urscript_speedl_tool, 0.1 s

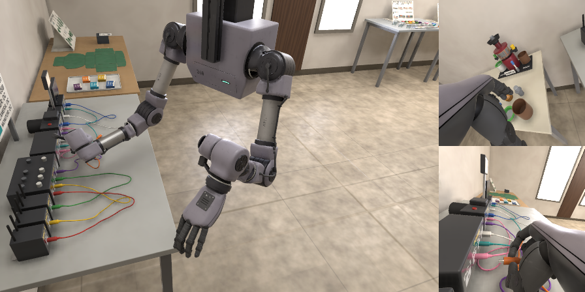R -599 825 1107, -45 88 17, 8 -16 98, 0, tips 13 35 108, 22 55 109, 5 45 63, -12 43 56, -28 40 50. L -21 635 514, 0 100 0, 63 0 78, 96, tips 15 12 123, 26 -106 124, 5 -106 125, -16 -106 122, -40 -102 103. Base. Camera 897, 4 57 82, 100 -6 0

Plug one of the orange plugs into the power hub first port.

speedl(in_tool([-0.003, -0.014, 0.055, -0.08, -0.11, 0.03]), a=5) # right
rq_move(255) # right
set_thumb([0.000, 0.000, 0.000]) # right
set_index([0.000, 0.000, 0.000]) # right
set_middle([0.000, 0.000, 0.000]) # right
set_ring([0.000, 0.000, 0.000]) # right
set_little([0.000, 0.000, 0.000]) # right
speedl(in_tool([0.000, 0.000, 0.000, 0.00, 0.00, 0.00]), a=5) # left
rq_move(0) # left
set_thumb([0.000, 0.000, 0.000]) # left
set_index([0.000, 0.000, 0.000]) # left
set_middle([0.000, 0.000, 0.000]) # left
set_ring([0.000, 0.000, 0.000]) # left
set_little([0.000, 0.000, 0.000]) # left
set_base([0.000, 0.000, 0.00])
